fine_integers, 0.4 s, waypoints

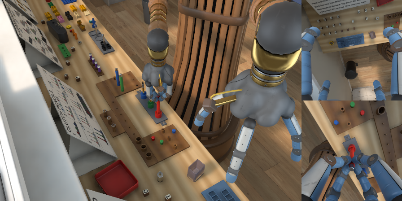R 508 -25 136, 0 1 -100, -23 -97 -1, 10, tips 0 -15 178, 15 0 178, 0 15 179, -14 0 178. L 848 360 480, 0 0 -100, 0 -100 0, 195, tips 0 110 179, 110 0 179, 0 -110 179, -110 0 179. Camera 1302 361 1020, -61 -33 -72, -45 89 -2
50840,-2529,13574,-31143,3635,-30,957,0,-1456,17844,1470,11,17823,-14,1461,17862,-1447,38,17839,84848,35965,48025,-31413,-2,33,19540,0,10977,17882,10984,-1,17878,-1,-10985,17878,-10984,2,17879

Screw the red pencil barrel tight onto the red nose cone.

50848,-2559,13615,-28319,13541,-24,1347,0,-1734,17878,1739,14,17863,-12,1728,17912,-1562,40,17851,84861,35943,48026,-31403,-2,16,19540,0,10979,17881,10985,-1,17878,-1,-10986,17877,-10984,2,17878
